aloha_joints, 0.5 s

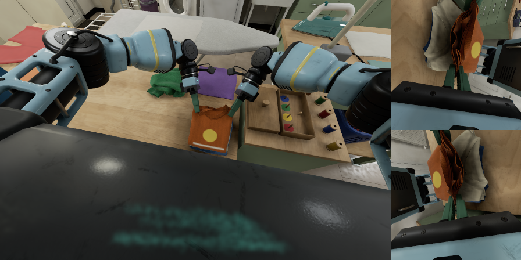R joints 109 16 -109 59 140 -89 -48, 481 -68 889, -64 33 -69, 74 1 -67, 6. L joints 109 17 -110 61 140 -87 -47, 479 69 885, -63 -35 -70, -74 -1 67, 8. Torso joints 434. Base. Head 11 63. Camera 161 13 1325, 45 9 -89, 20 -98 0
[1.903, 0.292, -1.912, 1.065, 2.442, -1.527, -0.814, 0.07, 1.906, 0.273, -1.911, 1.035, 2.444, -1.558, -0.838, 0.05, 0.434, 0.000, 0.000, 0.000, 0.201, 1.098]

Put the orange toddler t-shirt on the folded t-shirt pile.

[1.832, 0.223, -1.903, 0.897, 2.441, -1.599, -0.877, 0.06, 1.831, 0.201, -1.902, 0.857, 2.439, -1.633, -0.905, 0.05, 0.434, 0.000, 0.000, 0.000, 0.203, 1.098]
